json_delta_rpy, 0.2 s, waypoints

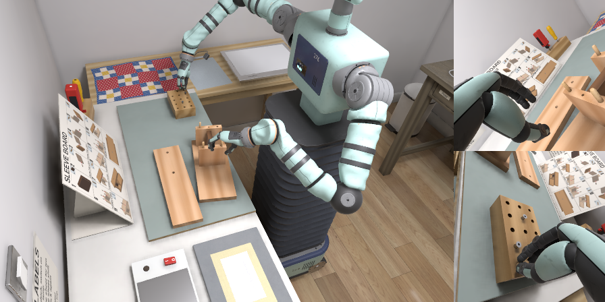R 385 -450 936, 0 0 -100, 71 70 0, 0, tips 13 33 104, 19 45 105, 5 47 105. L 408 80 1042, 26 -25 -93, -83 44 -35, 36, tips 13 -15 105, 18 -64 106, 4 -64 105. Base. Camera 721 860 1867, -28 -65 -70, -93 35 5

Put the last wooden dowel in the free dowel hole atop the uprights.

{"right": {"position": {"x": 0.0, "y": 0.0, "z": 8.0}, "rotation": {"roll": -0.4, "pitch": 0.2, "yaw": 0.6}, "thumb": {"thumb_x": -0.2, "thumb_y": 4.1, "thumb_z": -0.9}, "index": {"index_x": -0.1, "index_y": -0.5, "index_z": 0.1}, "middle": {"middle_x": 0.3, "middle_y": -3.8, "middle_z": -1.8}}, "left": {"position": {"x": -0.3, "y": 0.6, "z": 0.1}, "rotation": {"roll": -0.2, "pitch": 0.0, "yaw": 0.0}, "thumb": {"thumb_x": -0.3, "thumb_y": 0.8, "thumb_z": 0.1}, "index": {"index_x": 0.0, "index_y": 0.1, "index_z": 0.0}, "middle": {"middle_x": -0.1, "middle_y": -0.6, "middle_z": 0.3}}, "base": {"forward": 0.1, "left": 0.4, "turn_left": -0.1}}
